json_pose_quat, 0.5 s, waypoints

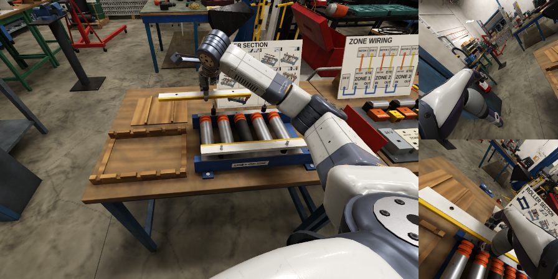R 656 -293 182, -1 0 -100, 94 -35 -1, 32, tips 15 23 124, 24 70 125, 6 70 125, -10 43 56, -22 42 51. L 440 395 385, 42 0 -91, -91 0 -42, 96, tips 15 12 123, 21 -106 124, 4 -106 125, -13 -107 122, -28 -104 102. Base. Camera 121 -37 555, 61 -31 -72, -45 -89 0
{"right": {"position": [0.656, -0.293, 0.182], "rotation": [0.002, -0.820, -0.572, 0.002], "gripper": 0.032, "thumb": [0.015, 0.023, 0.124], "index": [0.024, 0.070, 0.125], "middle": [0.006, 0.070, 0.125], "ring": [-0.010, 0.043, 0.056], "little": [-0.022, 0.042, 0.051]}, "left": {"position": [0.440, 0.395, 0.385], "rotation": [0.153, -0.690, 0.691, -0.153], "gripper": 0.096, "thumb": [0.015, 0.012, 0.123], "index": [0.021, -0.106, 0.124], "middle": [0.004, -0.106, 0.125], "ring": [-0.013, -0.107, 0.122], "little": [-0.028, -0.104, 0.102]}, "base": [0.000, 0.000, 0.000]}

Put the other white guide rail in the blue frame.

{"right": {"position": [0.656, -0.293, 0.183], "gripper": 0.018, "thumb": [0.017, 0.045, 0.118], "index": [0.023, 0.059, 0.122], "middle": [0.005, 0.060, 0.121], "ring": [-0.010, 0.043, 0.055], "little": [-0.021, 0.042, 0.051]}, "left": {"position": [0.441, 0.395, 0.384]}, "base": [-0.042, -0.105, 0.004]}
